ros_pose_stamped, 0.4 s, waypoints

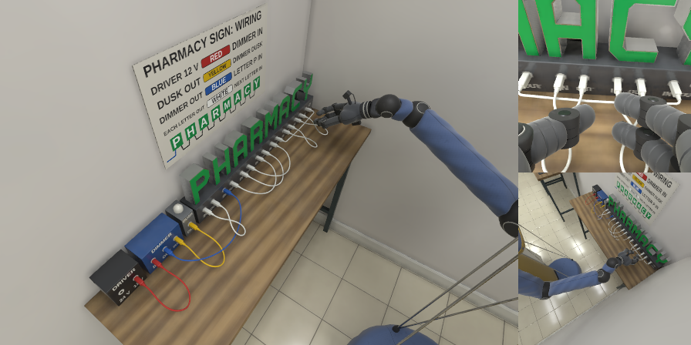R 749 -459 930, 84 -1 -54, -1 -100 0, 17, tips 0 -21 176, 15 18 178, -15 18 178. Base. Camera 427 470 1608, 38 -58 -72, -83 -56 1
pose: {position: {x: 0.7485, y: -0.4594, z: 0.9303}, orientation: {x: 0.876, y: -0.003, z: 0.482, w: 0.002}}
gripper: {position: 0.0166}
thumb: {thumb_x: 0.0000, thumb_y: -0.0207, thumb_z: 0.1760}
index: {index_x: 0.0152, index_y: 0.0185, index_z: 0.1778}
middle: {middle_x: -0.0152, middle_y: 0.0184, middle_z: 0.1778}
base: {forward: 0.0000, left: 0.0000, turn_left: 0.000}

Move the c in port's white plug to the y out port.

pose: {position: {x: 0.7537, y: -0.4677, z: 0.9086}, orientation: {x: 0.840, y: -0.001, z: 0.542, w: 0.002}}
gripper: {position: 0.0105}
thumb: {thumb_x: 0.0000, thumb_y: -0.0162, thumb_z: 0.1757}
index: {index_x: 0.0152, index_y: 0.0151, index_z: 0.1774}
middle: {middle_x: -0.0152, middle_y: 0.0151, middle_z: 0.1774}
